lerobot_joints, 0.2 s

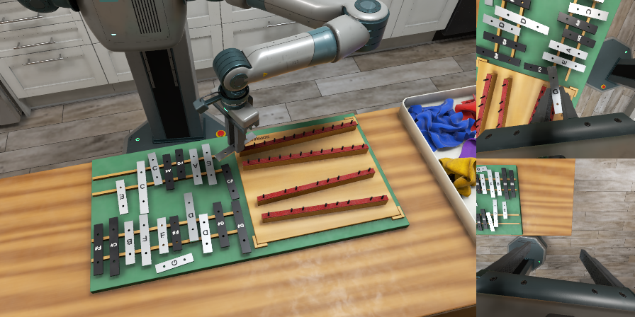R joints -16 135 28 111 132 -80 34, 480 -364 1140, 0 0 -100, 0 -100 0, 128. L joints 92 56 -89 129 92 -91 17, 471 265 905, 0 -1 -100, -82 -57 1, 21. Torso joints 632. Base. Camera 1095 259 1727, -57 1 -82, 6 100 -3
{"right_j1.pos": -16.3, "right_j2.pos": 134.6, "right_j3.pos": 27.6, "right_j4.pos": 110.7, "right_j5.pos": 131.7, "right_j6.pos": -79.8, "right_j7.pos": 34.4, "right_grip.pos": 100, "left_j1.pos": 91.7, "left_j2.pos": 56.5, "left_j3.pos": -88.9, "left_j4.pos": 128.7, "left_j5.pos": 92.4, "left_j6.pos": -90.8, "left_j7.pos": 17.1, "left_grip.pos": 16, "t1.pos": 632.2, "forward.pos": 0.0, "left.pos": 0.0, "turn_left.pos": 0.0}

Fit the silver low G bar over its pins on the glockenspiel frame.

{"right_j1.pos": -16.3, "right_j2.pos": 134.7, "right_j3.pos": 27.6, "right_j4.pos": 110.7, "right_j5.pos": 131.7, "right_j6.pos": -79.8, "right_j7.pos": 34.4, "right_grip.pos": 100, "left_j1.pos": 91.4, "left_j2.pos": 66.1, "left_j3.pos": -88.4, "left_j4.pos": 128.0, "left_j5.pos": 91.8, "left_j6.pos": -91.6, "left_j7.pos": 29.7, "left_grip.pos": 0, "t1.pos": 632.2, "forward.pos": 0.0, "left.pos": 0.0, "turn_left.pos": 0.0}
